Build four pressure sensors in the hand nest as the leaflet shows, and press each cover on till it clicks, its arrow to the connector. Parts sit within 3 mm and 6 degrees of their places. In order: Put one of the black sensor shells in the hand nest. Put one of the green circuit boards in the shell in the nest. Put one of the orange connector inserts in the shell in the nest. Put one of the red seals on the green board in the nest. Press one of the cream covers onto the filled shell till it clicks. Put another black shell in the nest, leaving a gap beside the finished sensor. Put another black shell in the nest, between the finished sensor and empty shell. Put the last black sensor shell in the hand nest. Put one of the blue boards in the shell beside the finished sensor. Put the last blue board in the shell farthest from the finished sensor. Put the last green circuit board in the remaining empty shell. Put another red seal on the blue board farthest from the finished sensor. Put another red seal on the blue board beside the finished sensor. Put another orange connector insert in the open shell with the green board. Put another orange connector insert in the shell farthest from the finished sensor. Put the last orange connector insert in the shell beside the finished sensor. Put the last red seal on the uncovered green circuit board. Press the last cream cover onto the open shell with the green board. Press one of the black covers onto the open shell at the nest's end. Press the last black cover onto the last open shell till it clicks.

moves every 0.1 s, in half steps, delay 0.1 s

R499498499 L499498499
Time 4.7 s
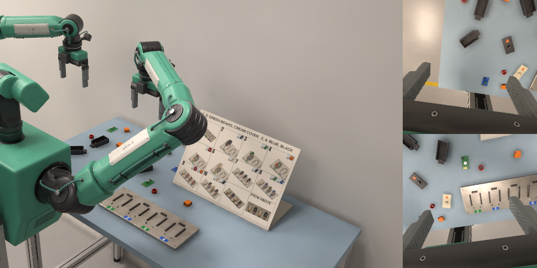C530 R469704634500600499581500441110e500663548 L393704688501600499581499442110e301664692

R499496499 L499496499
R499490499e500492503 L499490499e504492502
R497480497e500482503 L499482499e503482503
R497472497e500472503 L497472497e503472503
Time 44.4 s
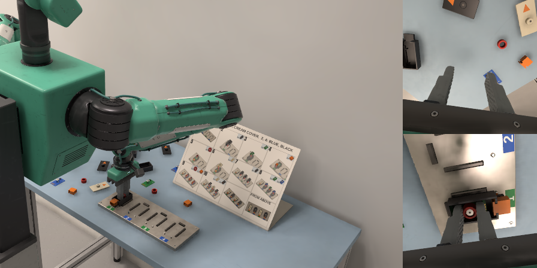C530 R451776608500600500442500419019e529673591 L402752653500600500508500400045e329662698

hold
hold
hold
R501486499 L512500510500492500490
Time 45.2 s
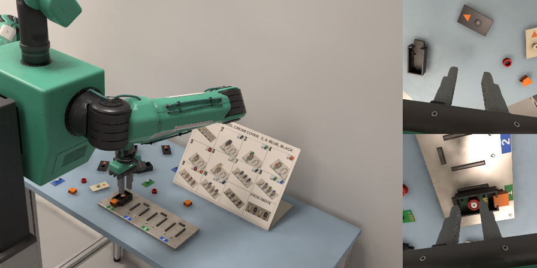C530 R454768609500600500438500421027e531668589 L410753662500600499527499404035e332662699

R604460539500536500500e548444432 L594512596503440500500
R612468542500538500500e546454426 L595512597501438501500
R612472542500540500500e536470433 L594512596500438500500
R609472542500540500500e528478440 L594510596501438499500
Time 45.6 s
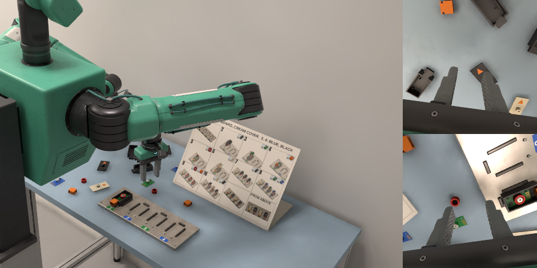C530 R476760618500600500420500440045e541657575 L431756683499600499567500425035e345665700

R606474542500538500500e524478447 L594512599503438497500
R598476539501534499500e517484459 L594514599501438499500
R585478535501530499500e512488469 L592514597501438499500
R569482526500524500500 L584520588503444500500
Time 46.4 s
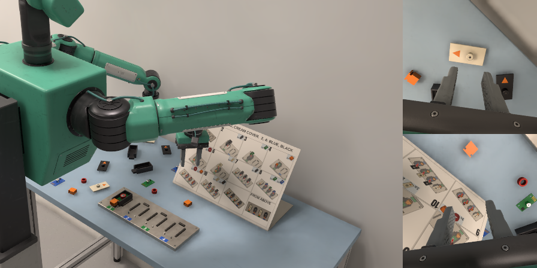C530 R508753631499600500403499475045e548651560 L464766718500600499600500493035e379676695

L497516500
hold
hold
hold
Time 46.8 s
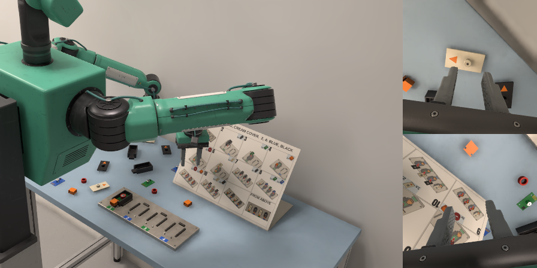C530 R508752631500600501403500476045e548651559 L464769718500600500600500494035e381678694

hold
hold
R496500498
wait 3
L496518501
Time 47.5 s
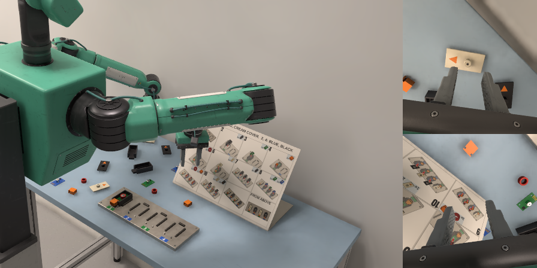C530 R508753631500600500403500475045e548651559 L464769718500600500600500494035e381678694

L491538503
L491544503
L496534501
L499526499
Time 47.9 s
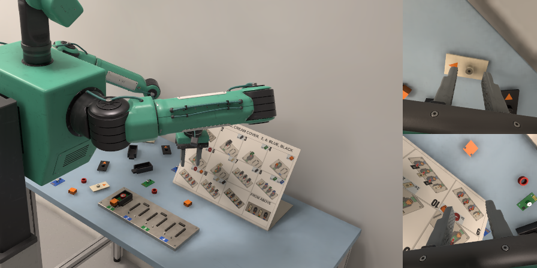C530 R508753631500600500403500475045e548651560 L464776719500600500600500494035e382682693

L500514497500500500465
L497506497
hold
hold
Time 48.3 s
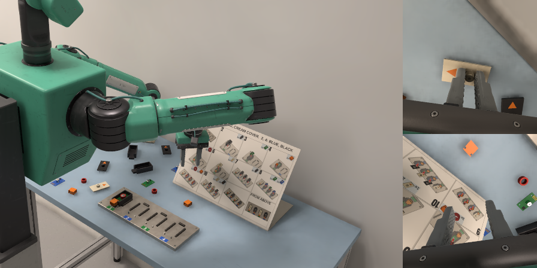C530 R508753631500600501403500475045e548651559 L464780719500600500600500494011e383685692

L497494500
L497472497
L497446491
L495424469500492500500
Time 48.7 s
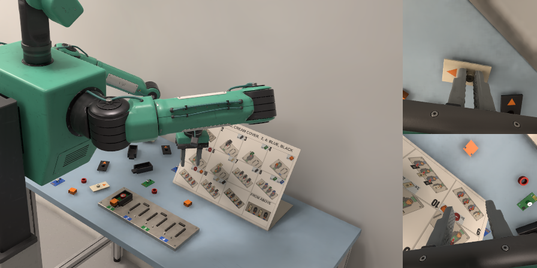C530 R508753631500600500403500475045e548651559 L463776719500600500600500494011e382684693

L490418440500484500500e473446521
L487440408500476500500
L486470384499470499500
L485492371497468500500
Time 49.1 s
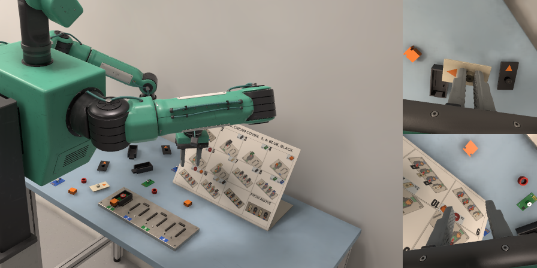C530 R508753631500600501403500475045e548651559 L462763704500600501600500507011e376673697

L485498368499466501500
L485500371499466501500
L485500371500468500500
L484500369500468500500
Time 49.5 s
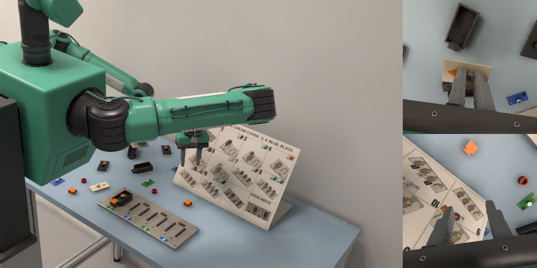C530 R508753631500600500403500475045e548651559 L458763674500600500594500534011e375673697

L483498372500466500500e531512489
L483498372499466499500
R494498503500500500513 L485498371499466499500
R478502521500502500500 L485498371499466501500
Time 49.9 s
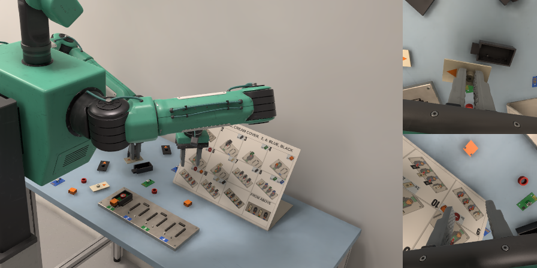C530 R508753631500600500403500475045e548651560 L456762650500600500585500553011e380675695

R458504540500504500500 L483498372499466501500
R436508563499506499500e465512583 L485500377499468499500
R420510581499510499500e451516602 L485502382499470499500
R409510590500510500500e441524606 L486510398500474500500
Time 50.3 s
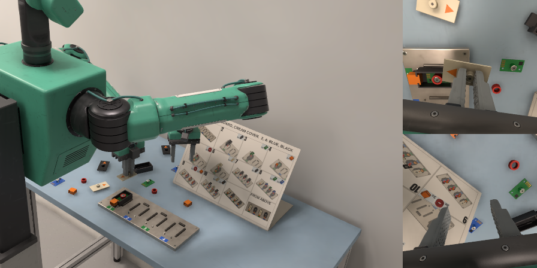C530 R498754641500600500402500479058e544653570 L453763623500600500569500572011e390683690

R407512591501510501500e435526600 L487520419500478500500
R406512592501510501500 L491530450500486500500
R408510592501510499500 L496532482
R407512594501510499500 L499522496
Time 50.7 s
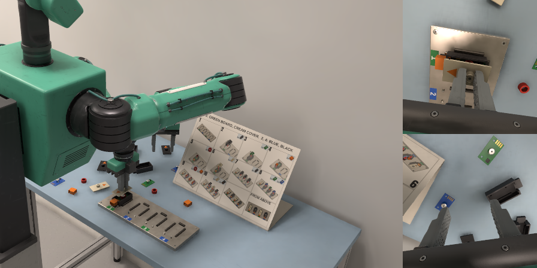C530 R479757661499600500401499487058e530658592 L451768609500600500559500581011e398692683

R406514592500510500500
R409516590500510500500
R414520584503510500500
R429528573503508500500
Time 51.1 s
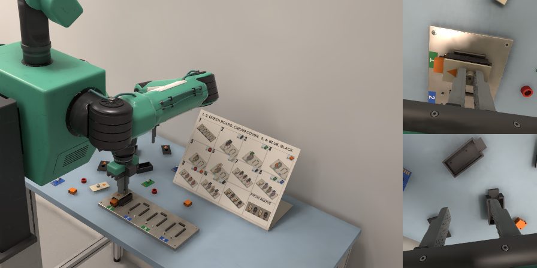C530 R460761681500600499400500494058e510666609 L451770609500600500559500581011e399694682

R448536555501506499500
R469540532
R488538511
R501526499 L500500497
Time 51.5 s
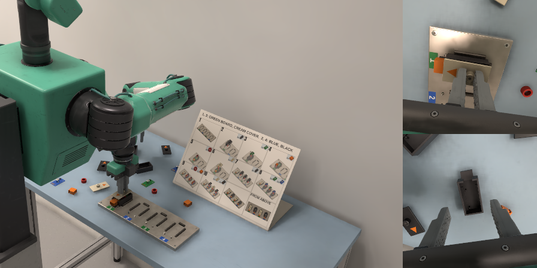C530 R449768692500600499400500498058e493674618 L451770609500600500559500580011e398694682

hold
hold
hold
hold
hold
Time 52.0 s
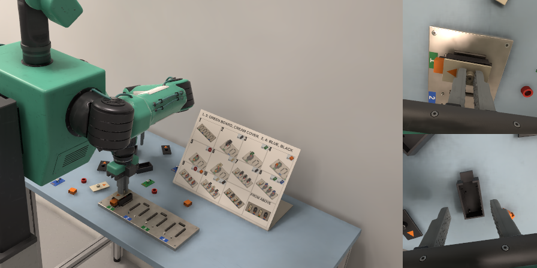C530 R450771691500600500400500497058e492677618 L451770609500600500559500580011e398694682

hold
R503496497
hold
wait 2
R497518497 L500500497500498500500
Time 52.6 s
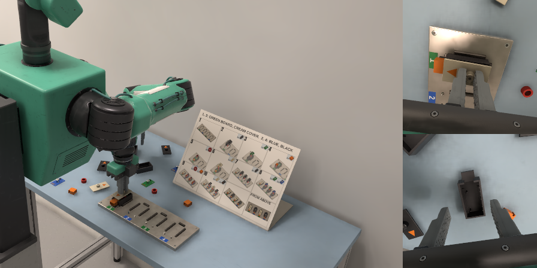C530 R450771691500600500400500497058e492676617 L451770609500600500559500580011e398694682

R494536497 L502504496500496503500
R493542496 L500506497
R497534497 L501506499
R499526496 L500508497
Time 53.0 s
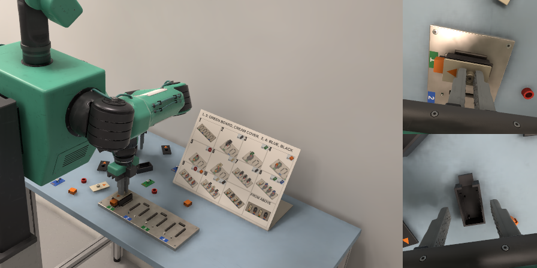C530 R449777691500600500400500497058e490681617 L451771608498600499558501582011e399694681

R500514497 L500510497
R500506497 L499512499
L499516499
L499520499
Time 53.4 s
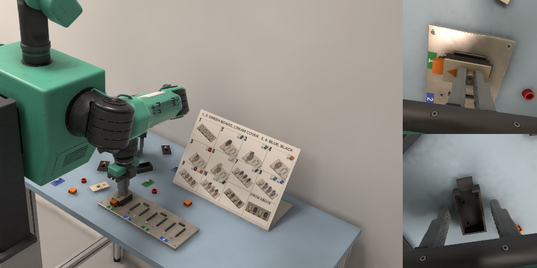C530 R449781691500600500400500497058e488684617 L451772609499600499558501581011e399695681

L499522499
R501498499
hold
L499514499
L499504499e501496501
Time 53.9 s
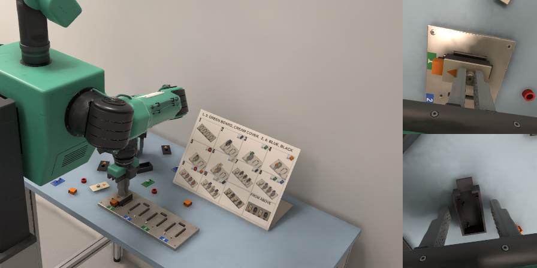C530 R449781691500600500400500497058e488684617 L451772609499600500558501581011e399695681

L499498499
R500496497500500500460 L499492499
R500496497500498500460 L499490496
R497496497500500500460
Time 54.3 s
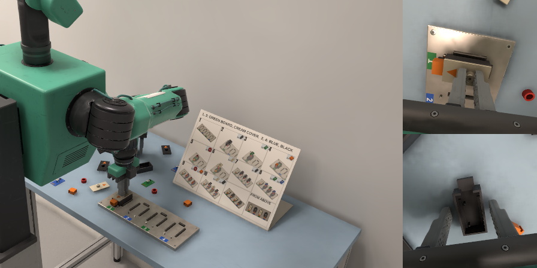C530 R449781691500600500400500497043e488684617 L451772609499600499558501581011e399694681

R497498497501500501490
R500498497501500501490
R502498496500500500490
hold
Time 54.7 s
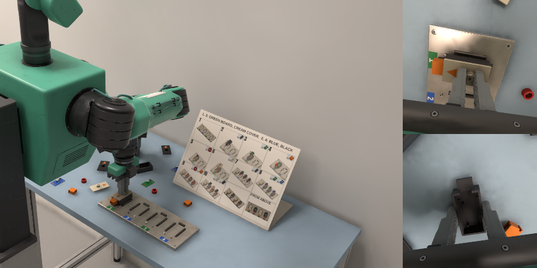C530 R449781691500600500400500497035e489684617 L451771609499600500558501582011e399694681

hold
R499498499
hold
hold
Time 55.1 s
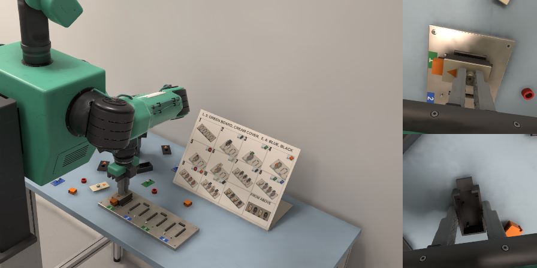C530 R449781691500600500400500497035e489683617 L451771609499600500558501581011e399694681

hold
L499504499
L499510499
hold
L499502499500498500510
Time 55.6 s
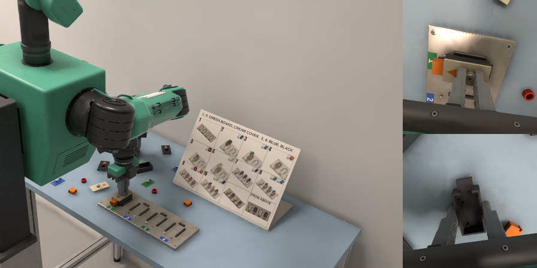C530 R449781691500600500400500497035e488684617 L451772609499600499558501581011e399694681

L499502499500498500509
hold
hold
L499498499
L494478503
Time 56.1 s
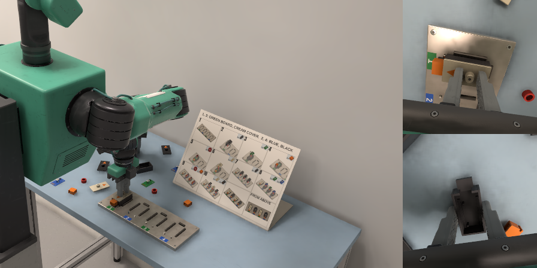C530 R449781691500600500400500497035e488684617 L451772609499600499557501582020e399695681

L485456514500496500500
L463458546500486500500
L439476578500476500538
L424492597500472500500
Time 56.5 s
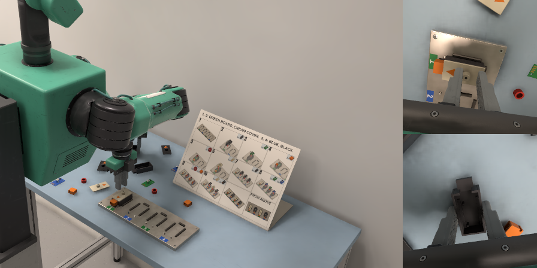C530 R449781691500600500400500497035e488684617 L448766613499600499554501584020e394691686

L418496603500470500500e367470549
L418498603500468500500e363468539
L421500600501468501500e363470528
L421500600501470501500e364470516
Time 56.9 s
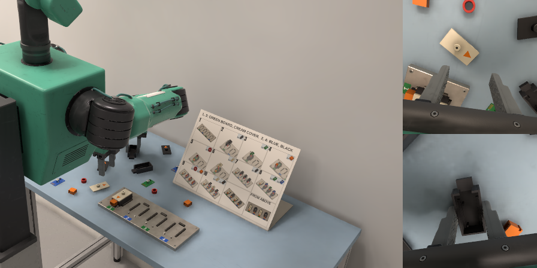C530 R449781691500600500400500497035e488683617 L431765635500600499534501594058e366685696

L421498600501470501500e365466506
L421498600500470500500e369466495
L420500601501470499500e376466486
L422500601503470500500
